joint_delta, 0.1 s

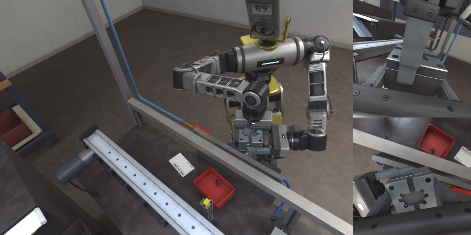R joints 116 37 -99 87 -70 98 64, 476 -182 320, 0 1 -100, -25 -97 -1, 80. L joints 51 -8 -29 68 -84 74 -61, 465 -176 296, -24 -97 -9, -97 24 0, 80. Torso joints 361. Camera 962 -363 967, -70 -9 -71, 4 99 -16

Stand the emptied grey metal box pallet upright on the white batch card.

R501501501502501501501490 L499500501504502499500490
